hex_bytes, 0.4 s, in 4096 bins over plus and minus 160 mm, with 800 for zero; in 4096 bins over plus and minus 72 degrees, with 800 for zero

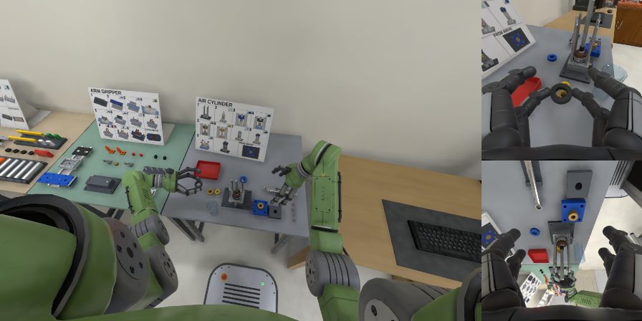R 152 646 333, -40 91 6, -14 0 -99, 119, tips 18 -68 146, 18 68 147, -18 68 147, -18 -68 147. L -198 716 394, 93 34 15, 16 0 -99, 74, tips 18 45 147, 18 -45 146, -18 -24 147, -18 24 147. Base. Camera 826, 0 81 59, 100 0 0

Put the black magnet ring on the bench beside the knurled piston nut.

8008008008008008000D68008008008008008008008008008008008005B98058C78008008006AC800800800800800800800800800800800800800800800
